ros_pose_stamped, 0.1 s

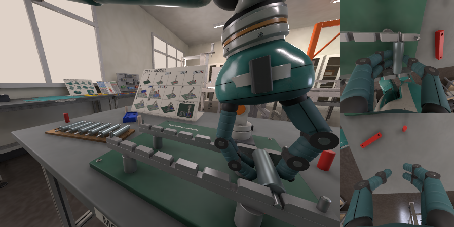R 301 -402 192, 0 0 -100, 86 -51 0, 24, tips 0 -21 145, 12 20 146, -12 19 146. L 316 -133 56, -12 -20 -97, -50 -83 24, 20, tips 0 20 145, 12 -17 146, -12 -17 146. Base. Head -2 15. Camera 191 -3 163, 97 -3 -26, -3 -100 0
right_pose: {position: {x: 0.3008, y: -0.4019, z: 0.1923}, orientation: {x: 0.868, y: 0.496, z: 0.001, w: 0.001}}
right_gripper: {position: 0.0237}
right_thumb: {thumb_x: 0.0000, thumb_y: -0.0211, thumb_z: 0.1449}
right_index: {index_x: 0.0115, index_y: 0.0202, index_z: 0.1465}
right_middle: {middle_x: -0.0115, middle_y: 0.0193, middle_z: 0.1463}
left_pose: {position: {x: 0.3164, y: -0.1328, z: 0.0561}, orientation: {x: 0.957, y: -0.265, z: -0.031, w: 0.115}}
left_gripper: {position: 0.0199}
left_thumb: {thumb_x: 0.0000, thumb_y: 0.0200, thumb_z: 0.1455}
left_index: {index_x: 0.0115, index_y: -0.0170, index_z: 0.1460}
left_middle: {middle_x: -0.0115, middle_y: -0.0170, middle_z: 0.1459}
base: {forward: 0.0000, left: 0.0000, turn_left: 0.000}
head: {pan: -0.032, tilt: 0.260}

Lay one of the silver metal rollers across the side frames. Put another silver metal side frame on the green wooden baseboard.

right_pose: {position: {x: 0.3008, y: -0.4018, z: 0.1924}, orientation: {x: 0.868, y: 0.496, z: 0.001, w: 0.001}}
right_gripper: {position: 0.0240}
right_thumb: {thumb_x: 0.0000, thumb_y: -0.0212, thumb_z: 0.1448}
right_index: {index_x: 0.0115, index_y: 0.0203, index_z: 0.1464}
right_middle: {middle_x: -0.0115, middle_y: 0.0204, middle_z: 0.1464}
left_pose: {position: {x: 0.3174, y: -0.1318, z: 0.0681}, orientation: {x: 0.957, y: -0.265, z: -0.030, w: 0.115}}
left_gripper: {position: 0.0252}
left_thumb: {thumb_x: 0.0000, thumb_y: 0.0230, thumb_z: 0.1455}
left_index: {index_x: 0.0115, index_y: -0.0210, index_z: 0.1460}
left_middle: {middle_x: -0.0115, middle_y: -0.0210, middle_z: 0.1459}
